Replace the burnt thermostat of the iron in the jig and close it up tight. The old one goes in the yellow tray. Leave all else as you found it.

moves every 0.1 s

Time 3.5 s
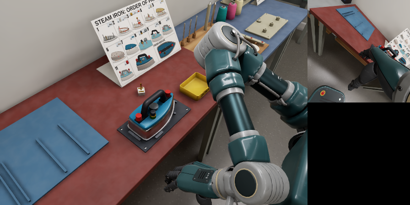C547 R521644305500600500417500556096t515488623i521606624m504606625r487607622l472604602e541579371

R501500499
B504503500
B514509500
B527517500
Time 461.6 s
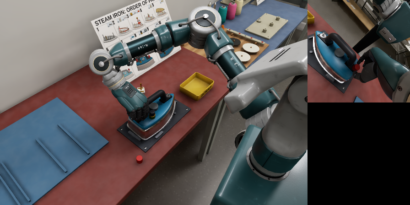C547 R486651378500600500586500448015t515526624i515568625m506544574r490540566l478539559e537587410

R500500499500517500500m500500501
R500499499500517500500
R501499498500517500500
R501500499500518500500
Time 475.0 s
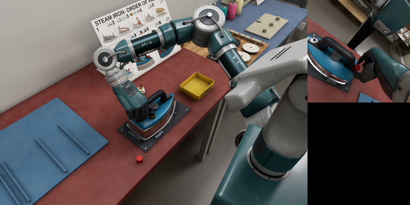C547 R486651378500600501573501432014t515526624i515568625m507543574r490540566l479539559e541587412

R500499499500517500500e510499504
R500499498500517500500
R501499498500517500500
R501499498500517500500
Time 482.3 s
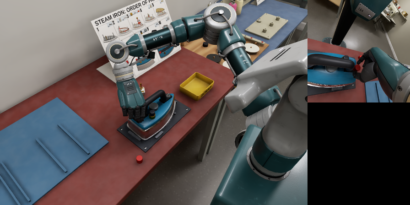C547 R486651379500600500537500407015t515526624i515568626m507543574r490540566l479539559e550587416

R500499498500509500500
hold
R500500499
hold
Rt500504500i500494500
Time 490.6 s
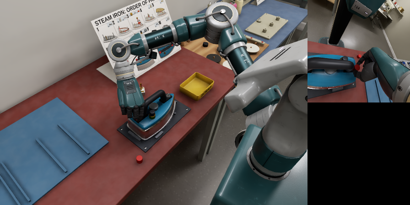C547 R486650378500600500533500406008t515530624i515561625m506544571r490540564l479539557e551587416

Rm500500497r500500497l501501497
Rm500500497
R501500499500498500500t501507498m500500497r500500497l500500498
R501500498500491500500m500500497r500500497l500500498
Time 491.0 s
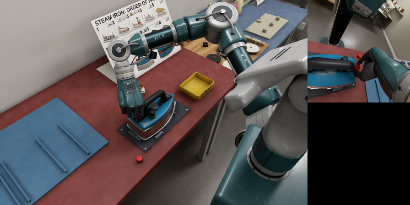C547 R486650379500600500534500406008t515530624i515562625m507544568r491540561l479540554e551587416

R500500498500485500500
R500500498500483500500t501508498m500500497r499501498l500501499
R501500498500483500500t500508498i501492498r499501498l500501499
R501499499500483500500m500501498e487498494
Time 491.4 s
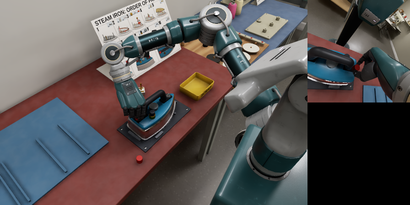C547 R486650378500600500555500417008t516530624i515561625m507544564r490541558l479540552e546588414

R500499499501483500500t499509498r500501498l500501499
R500500499501483500500i502491497
R501500499500482500500i502490497m500500499r500501499l500501499
R500500499500482500500t500509498r500502499
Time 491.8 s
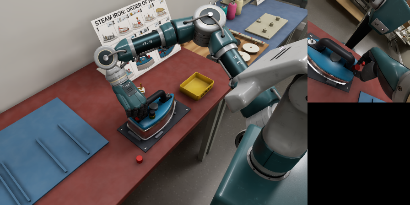C547 R486650378500600500575500434008t515531624i516562625m507545563r490542556l478541551e541587412

R500500499500483500500t500510497
R500500499501483500500
R500500499501483500500i501489496
R500500498500483500500
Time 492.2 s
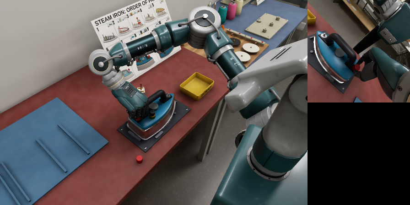C547 R486650378500600500590500455007t515532624i515562625m507545563r490543556l478542551e537587410

R501500498500483500500
R501500498500483500500
R501500499500485500500
R500500499501491500500
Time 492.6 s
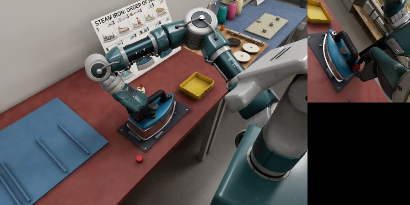C547 R486650378500600499598500479007t515531624i515562625m507545563r490543556l478542551e534588408

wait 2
Rt500508498i501491498
Rt500504499i500496499
Rt500499500i500500499
Ri500501500
Rt500498500i500501500
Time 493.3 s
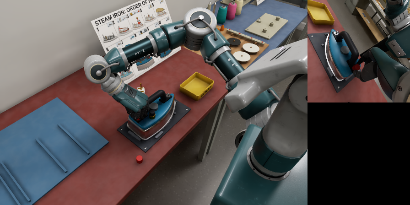C547 R486650378500600500598500481010t515529624i515564625m507545563r490543556l478542551e534587408

Rt500498500i500502500
Rt500497500
Rt500498500
Ri500501500m500499504r500498504l500499503
Rt500499500i500502500m500498507r500499503
Rm500497505r500498506l501498506
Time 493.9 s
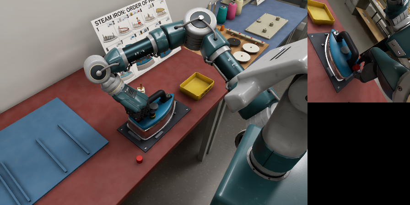C547 R486650378500600500598500481013t515527624i515567625m507543568r490542559l478541553e534587408

R501499498500505500500m500500505r500499504l500499504e502498500
R500499498500512500500m499501505r500500504l500500503
R500499499500517500500r500500502l500500502
R500500500500518500500r500500502
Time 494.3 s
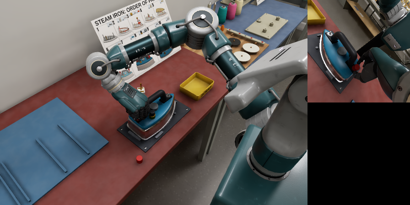C547 R486650378500600500593500463014t515527624i515568625m506543573r490541564l478540558e535587409

R500500500500517500500m500500502
R500500499500517500500r500500502l500500501
R500499498500518500500r500499501
R501499498500518501500r500499501
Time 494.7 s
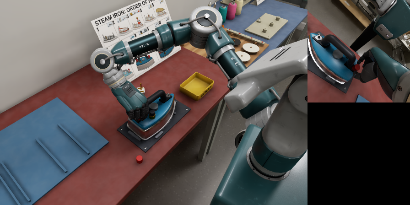C547 R486650378500600500580500440014t515527624i515568625m506543574r490541566l478540559e539588411

R501499498500517501500
R500500499500517500500e510498504
R500500499500517500500
R500499499500517500500
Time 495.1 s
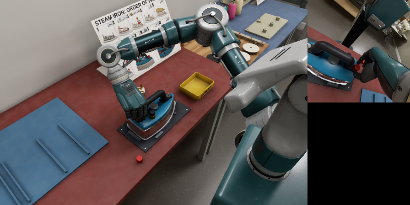C547 R486650378500600500562500421014t515527624i515568625m506543574r490540566l478540559e543587413

R501499499500517500500l501499501
R500500499500517500500
R500500499500518501500
R500499498500517501500
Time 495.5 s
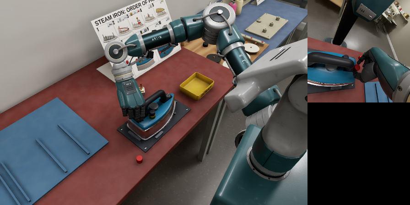C547 R486650378500600500539500408014t515527624i515568625m506543574r490540566l479539560e549587415

R501499498500512500500
hold
hold
Ri500501500
Rt501504500i500497500
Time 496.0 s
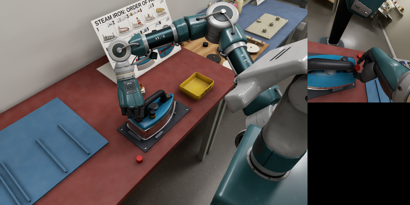C547 R486650378500600500532500405014t515527624i515568625m506543574r490540566l479539560e552587416

hold
hold
Rt500498500i500496500
hold
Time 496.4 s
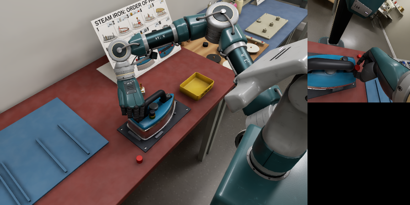C547 R486650378500600500532500405011t515528624i516564625m506543574r490540566l479539560e552587416

Ri500496500
Ri500496500
Ri500496500
Ri499500500
Rt501505499i501496498m500500499r500500499l500500499
Rt501509498i501492497m500500497r500500497l500500497
Rt501510498i502491497l501500497
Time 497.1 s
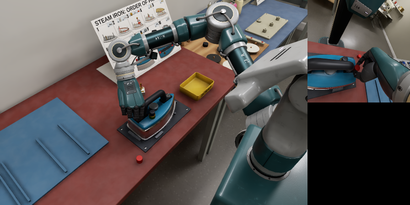C547 R486650378500600500532500405008t515529624i516560625m506544573r490540564l479539558e552587416

Rt500508499i501492498m500500497r500500497l501500497
Rt500508498i501491497m500500497r500500497l501500497
Rm500500497r500500497
Rm500500497r500500497l500500498
Rm500500497r500500497l500500498
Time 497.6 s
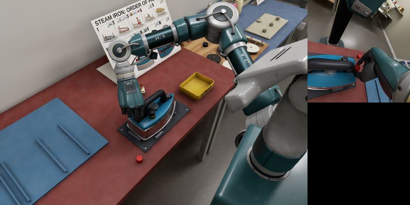C547 R486650378500600500532500405007t515529624i516560625m506544569r490540560l480539554e552587416

Rm500500497l500501498
R500500499500495500500m500500497r500501498
R500500499500488500500t501509498i502490497m500500497l500501499
R500499499500484500500l500501499
